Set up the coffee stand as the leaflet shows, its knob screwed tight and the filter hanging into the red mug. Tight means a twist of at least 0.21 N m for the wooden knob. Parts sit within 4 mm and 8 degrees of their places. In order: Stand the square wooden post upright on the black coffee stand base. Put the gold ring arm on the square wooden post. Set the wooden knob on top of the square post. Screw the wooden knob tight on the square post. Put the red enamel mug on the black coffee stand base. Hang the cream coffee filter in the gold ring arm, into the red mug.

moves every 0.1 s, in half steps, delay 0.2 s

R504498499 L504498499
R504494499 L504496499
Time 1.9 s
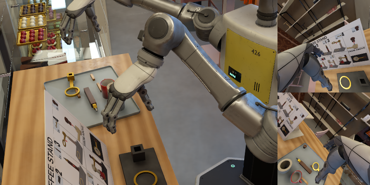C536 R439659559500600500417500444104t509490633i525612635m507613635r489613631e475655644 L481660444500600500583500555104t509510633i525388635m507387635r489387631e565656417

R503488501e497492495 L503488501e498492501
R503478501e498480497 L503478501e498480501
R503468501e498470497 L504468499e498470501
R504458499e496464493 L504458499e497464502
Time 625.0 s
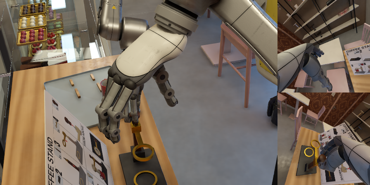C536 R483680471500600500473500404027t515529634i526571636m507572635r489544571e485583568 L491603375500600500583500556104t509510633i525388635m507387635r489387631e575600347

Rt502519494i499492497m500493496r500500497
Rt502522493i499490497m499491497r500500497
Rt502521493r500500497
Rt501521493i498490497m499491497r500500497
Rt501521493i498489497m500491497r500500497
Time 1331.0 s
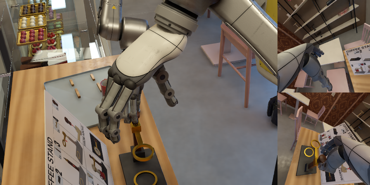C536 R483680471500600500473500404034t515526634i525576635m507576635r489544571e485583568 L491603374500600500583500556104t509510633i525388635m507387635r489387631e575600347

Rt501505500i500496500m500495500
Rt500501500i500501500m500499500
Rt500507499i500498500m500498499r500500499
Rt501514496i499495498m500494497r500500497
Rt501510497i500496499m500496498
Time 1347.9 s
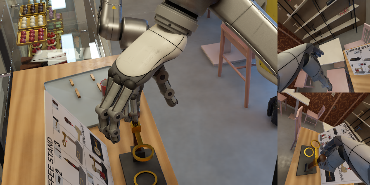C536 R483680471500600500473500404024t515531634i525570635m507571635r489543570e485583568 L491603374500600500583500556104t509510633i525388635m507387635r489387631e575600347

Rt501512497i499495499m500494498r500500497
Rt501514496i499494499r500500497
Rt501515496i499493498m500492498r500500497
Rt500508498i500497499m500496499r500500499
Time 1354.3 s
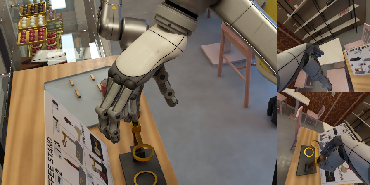C536 R483680471500600500473500404028t515528634i525573635m506572635r489544569e485583568 L491603374500600500583500556104t509510633i525388635m507387635r489387631e575600347

Rt500499500i500501500m500503500r500500502
Ri500502501
Rt500499500r500500502
Ri500502500m501501500
hold
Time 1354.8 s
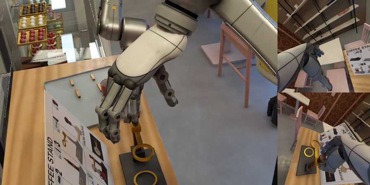C536 R483680471500600500473500404035t514525634i525576635m507577635r489544571e485583568 L491603375500600500583500556104t509510633i525388635m507387635r489387631e575600347

Rt500503500i500496500m500497500
Rt501504500i500496500m500495500
Rm500495500
Rt500503500i500495500m500495500
Rt500503500
Rt500498500i500499500m500499500
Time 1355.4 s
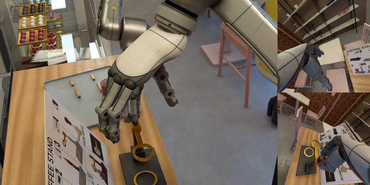C536 R483680471500600500473500404028t515528634i525573635m507572635r489544571e485583568 L491603374500600500583500556104t509510633i525388635m507387635r489387631e575600347

Rt500507498i500498499m500496498r500500499
Rt501517496i499494498m500492497r500500497
Rt502523493i499490497m499489495
Rt502521494r500500497
Rt502522494i499489497m499488496r500500497
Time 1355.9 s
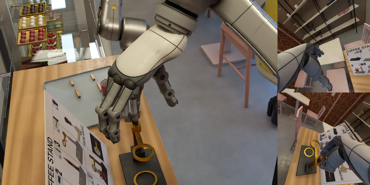C536 R483680471500600500473500404023t515531633i525569635m507569635r489544569e485583568 L491603374500600500583500556104t509510633i525388635m507387635r489387631e575600347

Rt501521493r500500497
Rt501521493r500500497
Rt501519494i498491497m500490496r500501497
Rt501517495i498492498m500491497r500501497
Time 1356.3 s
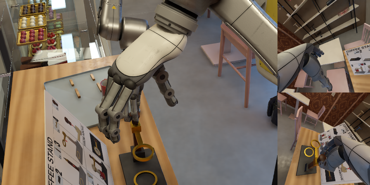C536 R483680471500600500473500404021t515531634i526569635m506569635r489544565e485583568 L491603375500600500583500556104t509510633i525388635m507387635r489387631e575600347

Rt500509498i499496499m500496499r500500499
Rt500501500i501500500m500499500r500499502
Rt500499500m500501500
Ri500501500
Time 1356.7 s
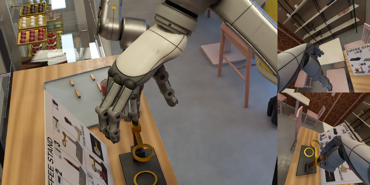C536 R483680471500600500473500404022t515531634i525569635m506569635r489544563e485583568 L491603375500600500583500556104t509510633i525388635m507387635r489387631e575600347

Rm500501500
Rt500500499i500502500m500501500
Rt499496500i500505500m500505500
Rt499494500i500505500m500508499r500500503
Rt499495500i500504500m500505500r500500505
Rt500499500i500502500r500500505
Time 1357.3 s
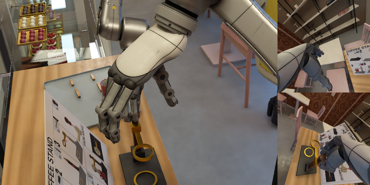C536 R483680471500600500473500404028t515528634i526572635m506572636r489543565e485583568 L491603375500600500583500556104t509510633i525388635m507387635r489387631e575600347

Rm501500500
Rr500500502
hold
hold
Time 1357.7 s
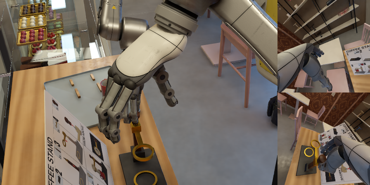C536 R483680471500600500473500404036t514525634i526576635m507577635r489543571e485583568 L491603375500600500583500556104t509510633i525388635m507387635r489387631e575600347

Rt500502500i500497500m500497500
Rt501504500i500495500m500496500
Rm500496500
Rt500503500i500495500m500496500
Rt500503500m500496500
Rm500496500
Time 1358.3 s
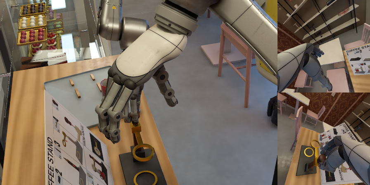C536 R483680471500600500473500404027t515528634i526571635m507572635r489543571e485583568 L491603374500600500583500556104t509510633i525388635m507387635r489387631e575600347

Rm500499500
Rt501511497i499494498m499496498r500500498
Rt502520494i498490497m499492496r500500497
Rt502522493i498489497m499490496r500500497
Rt502522493i498488496m500490496r500500497
Rt502522493r500500497
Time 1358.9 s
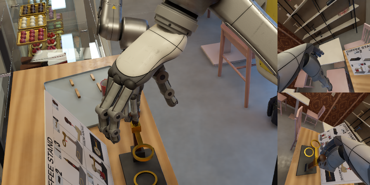C536 R483680471500600500473500404022t515531634i526569635m506570634r489543570e485583568 L491603374500600500583500556104t509510633i525388635m507387635r489387631e575600347

Rt501521494r500500497
Rt501521494i498489497m500491497r500500497
Rt501520494m500492497r500501497
Rt500510498i499495499m500496499r500500499
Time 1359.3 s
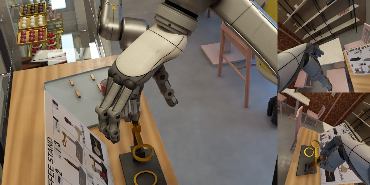C536 R483680471500600500473500404021t515531634i526568635m507569634r489543565e485583568 L491603374500600500583500556104t509510633i525388635m507387635r489387631e575600347

Rt500499500i500500499m500499500r500500502
Rm500500499
Ri500501500m500501500
Rt500500499i500501500
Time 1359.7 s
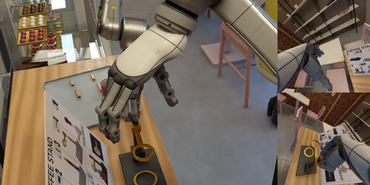C536 R483680471500600500473500404024t515529634i526569635m507570635r489544565e485583568 L491603374500600500583500556104t509510633i525388635m507387635r489387631e575600347

Ri500501500m500501500
Rt499496500i500505500m500505500
Rt499495500i500506500m500507500r500500503
Rm500505500r500500504
Rt500499500r500500504
Rr500500503
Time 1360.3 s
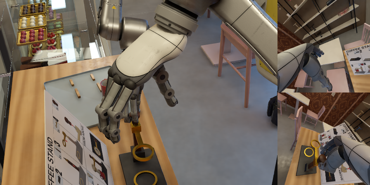C536 R483680471500600500473500404032t515526634i526574635m507575635r489544566e485583568 L491603374500600500583500556104t509510633i525388635m507387635r489387631e575600347

Rt500501501m500500501
hold
hold
Rt500502500i500498501m500497500
Rt501506500i500496501m500494500
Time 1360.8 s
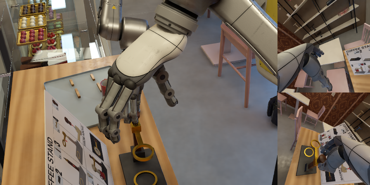C536 R483680471500600500473500404036t514525634i526576635m507577636r489544571e485583568 L491603374500600500583500556104t509510633i525388635m507387635r489387631e575600347

Ri500496500
Rt501505500i500494500m500495500
Rt500502499i499497499m500499499
Rt501510497i499495499m500496498r500500498
Rt501517495i499493498m500493497r500500497
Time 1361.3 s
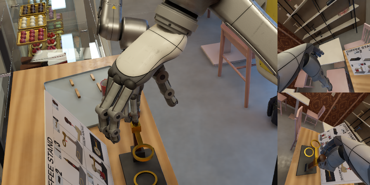C536 R483680471500600500473500404025t515529635i526571636m507571636r489544571e485583568 L491603375500600500583500556104t509510633i525388635m507387635r489387631e575600347

Rt501519495i499492498m500492497r500500497
Rt501518495i499491498r500500497
Rt501519494i498490497m499491497r500500497
Rt501517495i498491497r500500497
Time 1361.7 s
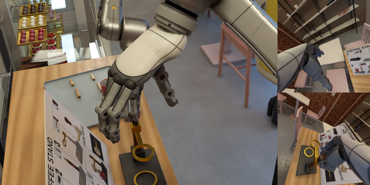C536 R483680471500600500473500404022t515532634i526569635m507570635r489544568e485583568 L491603375500600500583500556104t509510633i525388635m507387635r489387631e575600347

Rt501516495m500492497r500500497
Rt501515496i499493498m500493498r500501497
Rt500508498i500496499m500497499r500500499
Rt500501500i500500501m499500500r500500502
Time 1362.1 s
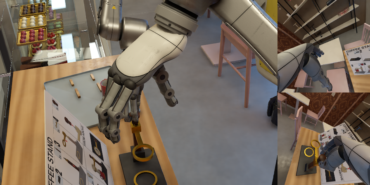C536 R483680471500600500473500404022t515531634i525569635m507569635r489544564e485583568 L491603374500600500583500556104t509510633i525388635m507387635r489387631e575600347

Rt500499500i500501500
Rm500501500
Ri500501500
Rt500500499i500502500m500502500
Rt499496500i500505500m500505500
Rt499495500i500505500r500500503
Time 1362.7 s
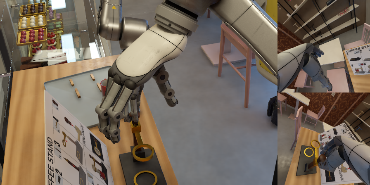C536 R483680471500600500473500404026t515529634i526571636m506571635r489544566e485583568 L491603374500600500583500556104t509510633i525388635m507387635r489387631e575600347

Ri500504500m501504500r500499504
Rt500499500r500500504
Rr500500503
hold
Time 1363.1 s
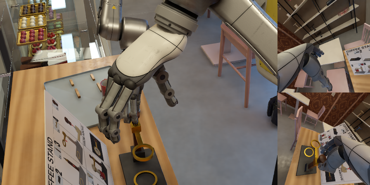C536 R483680471500600500473500404036t514524634i526576636m507576635r489543569e485583568 L491603374500600500583500556104t509510633i525388635m507387635r489387631e575600347

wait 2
Rt500503500i500496500m500497500
Rt501504500i500495500m500495500
Rt501504500i500495500m500495500
Rt501504500i500495500m500495500
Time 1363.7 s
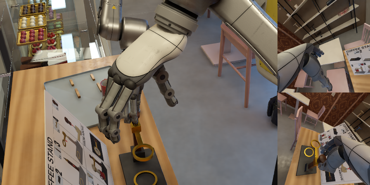C536 R483680471500600500473500404030t515527634i526573636m507574635r489544571e485583568 L491603374500600500583500556104t509510633i525388635m507387635r489387631e575600347

Ri500497500
Rm500499499
Rt501511497i499495498m500495498r500500498
Rt502520494i498491497m499491496r500500497
Rt502521494i498490497r500500497
Rt502521494i499489497m499490497r500500497
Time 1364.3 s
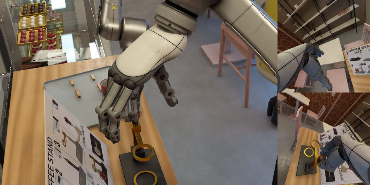C536 R483680471500600500473500404023t515530634i526569635m507570635r489544570e485583568 L491603374500600500583500556104t509510633i525388635m507387635r489387631e575600347

Rt501520494i499489497r500500497
Rt501519494r500500497
Rt501517495i498491497m500492497r500500497
Rt500509498i499495499m500496499r500500499
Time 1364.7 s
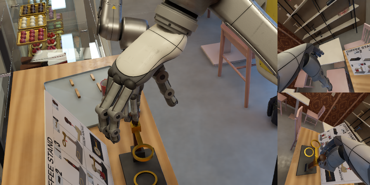C536 R483680471500600500473500404021t515531634i526568635m506569635r489544566e485583568 L491603375500600500583500556104t509510633i525388635m507387635r489387631e575600347

Rt500501500i501500500m500501500r500500502
Rt500499500i500501500
hold
Ri500501500m500501500
Rt500499500i500501500
